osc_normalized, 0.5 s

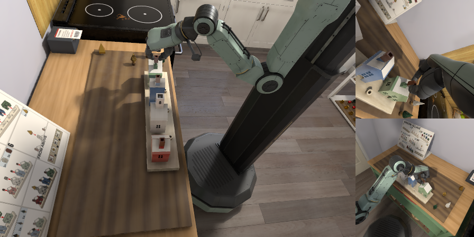R 423 -290 184, -14 -41 -90, 90 -44 6, 3, tips 19 41 148, 22 71 150, 8 54 78, -13 51 69. Base. Camera 765 324 695, -41 -47 -78, -86 49 15

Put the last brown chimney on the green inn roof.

[-0.005, 0.001, -0.018, -0.004, -0.013, 0.014, 1.00, 0.000, 0.000, 0.000, 0.000, 0.000, 0.000, 0.000, 0.000, 0.000, 0.000, 0.000, 0.000, 0.000, 0.000, 0.000]
